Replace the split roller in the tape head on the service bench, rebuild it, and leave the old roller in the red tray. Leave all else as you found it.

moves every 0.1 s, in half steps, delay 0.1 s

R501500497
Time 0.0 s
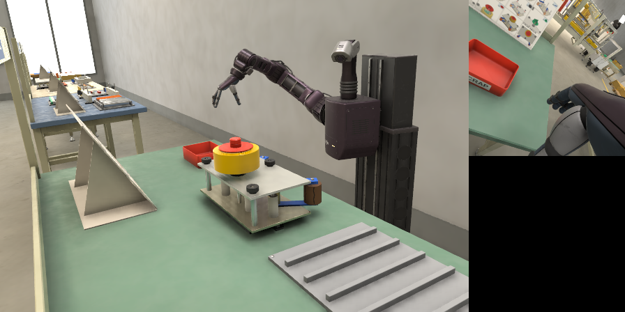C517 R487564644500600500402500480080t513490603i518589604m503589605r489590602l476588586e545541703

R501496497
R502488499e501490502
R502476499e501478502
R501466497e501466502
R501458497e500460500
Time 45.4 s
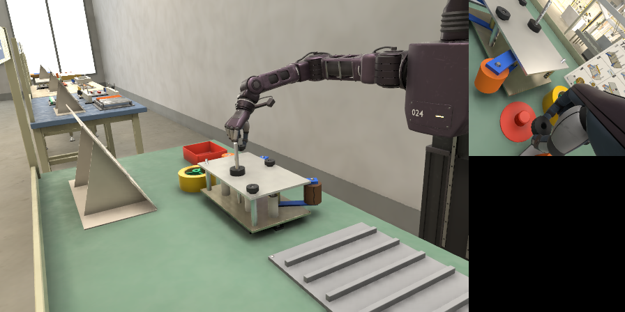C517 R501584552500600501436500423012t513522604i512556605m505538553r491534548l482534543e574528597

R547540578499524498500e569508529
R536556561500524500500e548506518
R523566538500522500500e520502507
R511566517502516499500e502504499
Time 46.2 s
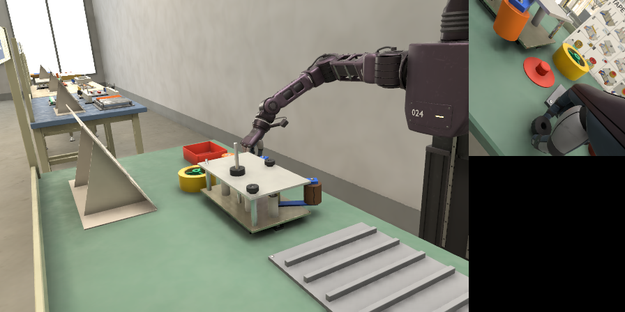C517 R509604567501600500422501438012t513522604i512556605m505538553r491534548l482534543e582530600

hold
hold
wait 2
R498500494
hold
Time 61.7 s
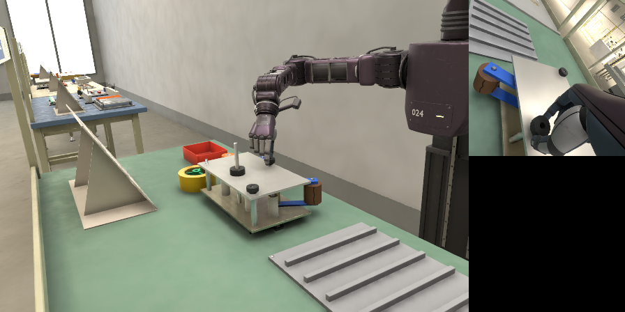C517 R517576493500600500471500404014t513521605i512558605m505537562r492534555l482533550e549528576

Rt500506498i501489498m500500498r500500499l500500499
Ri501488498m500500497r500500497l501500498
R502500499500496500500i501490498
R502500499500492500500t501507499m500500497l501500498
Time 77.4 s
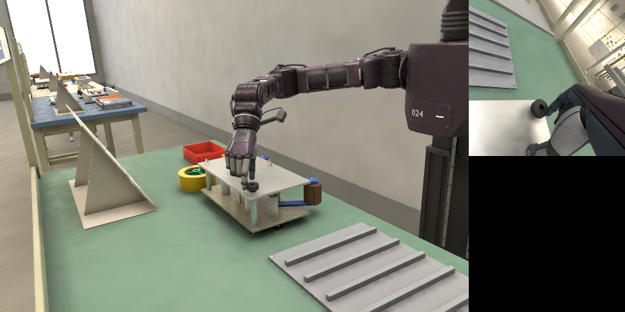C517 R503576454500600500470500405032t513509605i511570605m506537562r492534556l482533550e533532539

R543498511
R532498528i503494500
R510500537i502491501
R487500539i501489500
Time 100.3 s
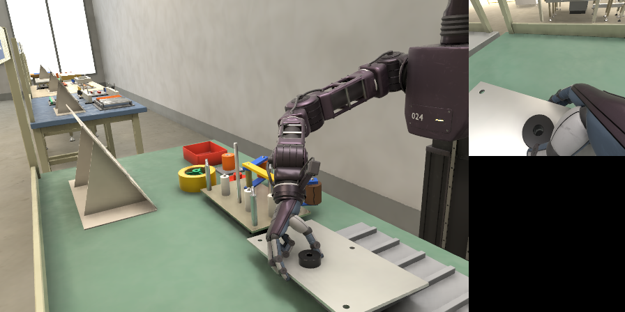C517 R524597400547574452414526455057t511508604i517583605m505572604r492536546l482535542e542549496

R503510503
Rt507552478i501465498m500478496
hold
hold
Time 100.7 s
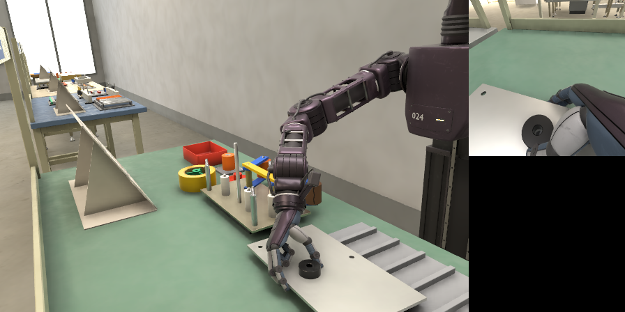C517 R524600400547575453414525455057t512507604i517583605m504572604r492536546l482535542e543551495

hold
R503506501496500500500t503529494i500482501m501489499
R503504501t500501500i499500500m500499500r500500499
R503502503t500498500i500502500m500502500r500500501
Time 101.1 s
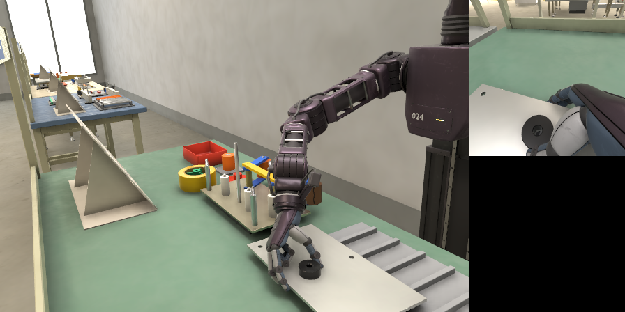C517 R524601400546575453414524455058t512506604i517583605m504572604r492536545l482535542e543551495

R503498503t500497500i500504500m500503500r500500501
R503484503499500498500t501488499i501505499m500509500r500500503l500499501
R503462501500500500500t501482497i502505499m501517500r500501505l500498505
R503430501504500505500t501487499i502502500m502517500r500499504l500499504
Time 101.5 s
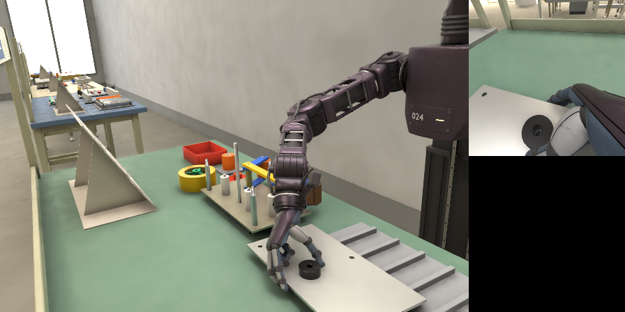C517 R524599400547575453414525455074t512498604i518588604m503582605r492535547l482534543e542550496

R507410508509498512500m503511499r500498506l501499505e480436510
R513408529515498516500t500500501m501501500e474426523
R519414550515496516500m500496501r500499504l501500503e472430543
R527438575515496516500m500495501
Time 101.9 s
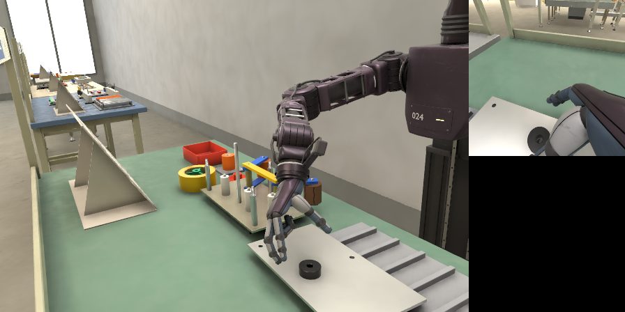C517 R525584402542580457413522456080t513488603i519590604m505595604r492534553l482533548e539540499

R533462592515496516500i501500500l500500501
R535482602516498513500
R534492605516498513500m500499500
R528498607516496513500
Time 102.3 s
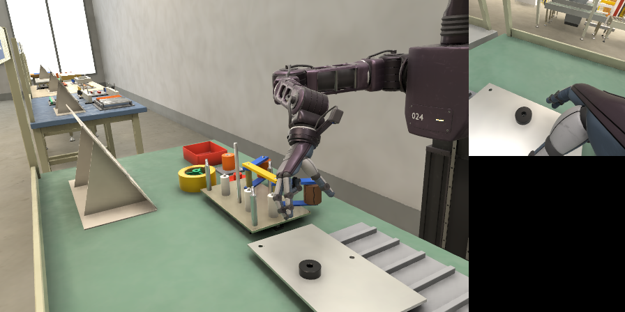C517 R531574423532589467411516457080t512489603i520590604m505590605r492533555l482533550e533529518

R520498608514496514500e495478586
R510498608514496514500e500478584
R499496608516496513500e505478586
R485498606516496513500
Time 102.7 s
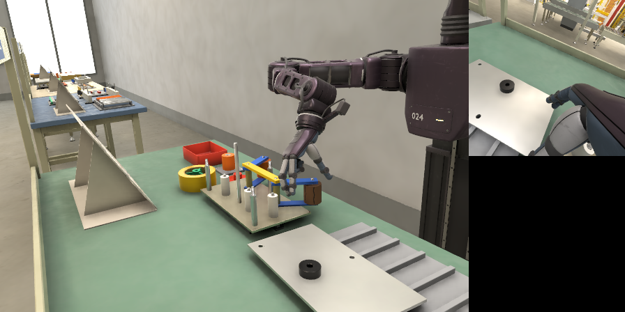C517 R534574446522595476411510456080t512489603i520590604m505590605r492533555l482533550e533525536

R474498604516496513500
R461498599516498513500
R451498596516498513500
R445498590516498513500e528492577
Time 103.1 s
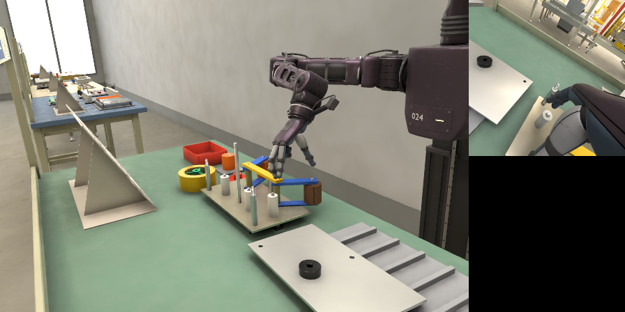C517 R528573465514598485411506455080t512489603i520590604m505590605r492533555l482533550e536524550

R440498588514498514500e530492568
R439496581513498512500
R443496575513498512500
R457498560510498509500
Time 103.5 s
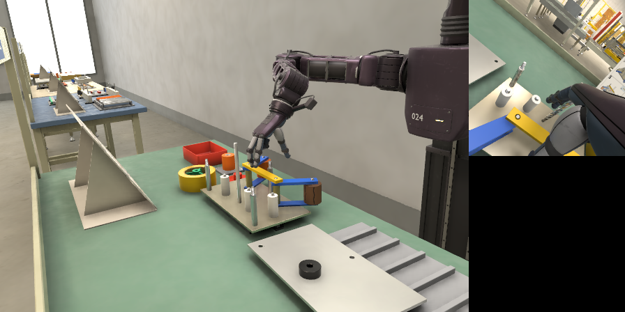C517 R514573486504600496411502454080t512489603i520590604m505590605r492533555l482533550e543524568

R470498539507498506500
R485498521504500505500
hold
hold
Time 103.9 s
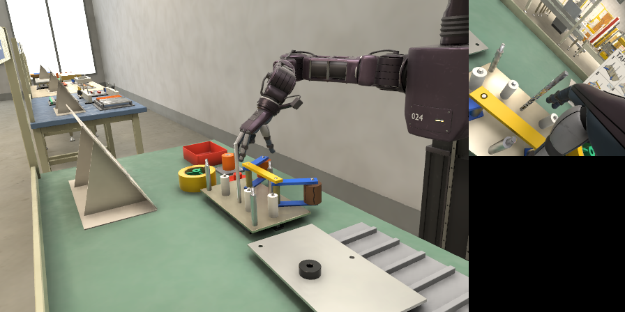C517 R508573494500600500412500453080t512489603i520590604m505590605r492533555l482533550e546524571

hold
hold
R501512497t500507502i500495501m500494500
R501524497500498500500t500514501i500488501m500488500
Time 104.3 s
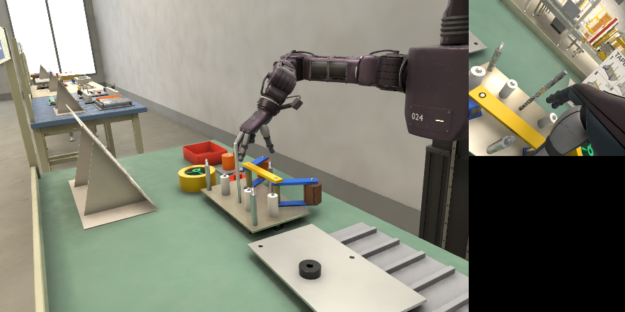C517 R508574494500600500412500453080t512490603i520588605m505588605r492533555l482533550e546525571

R499534498t500513501i500488501m500488500
R499536498i500492499m500488500
R502534499t501504499i500492499m500488500
R502526499t500503499i500492500m500495500
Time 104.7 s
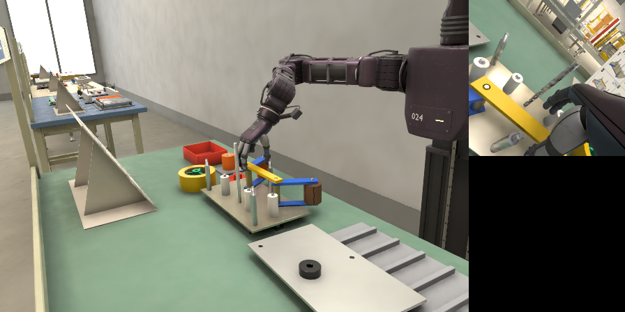C517 R508581494500600500412500453057t513504605i520574605m505572605r492533555l482533550e545527571

R502514499i500495500m500495500
Rt500503500i500497500
Rt500503500
hold
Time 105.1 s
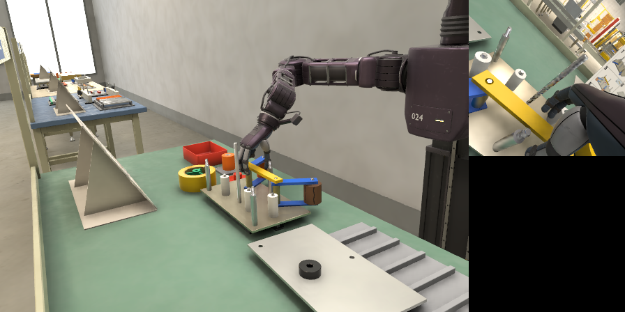C517 R508583494500600500412500453047t513508605i520568605m505568605r492533555l482533550e545528570

Rt500503500
Rt500503500i500495500m500495500
Rt500503500
Rt500504500i500495500m500495500
Rt500504500i500495500m500495500
Rt500504500i500495500m500495500
